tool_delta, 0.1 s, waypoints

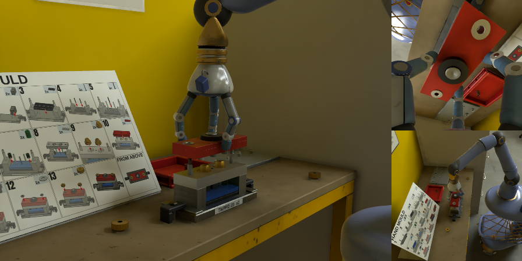R 28 160 866, -1 100 0, -74 -1 67, 76, tips 0 -41 148, 40 28 147, -39 28 147. Base. Camera 295, 0 16 99, 100 -1 0

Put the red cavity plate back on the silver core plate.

R500500504501500499485t500538485i499477498m500478497
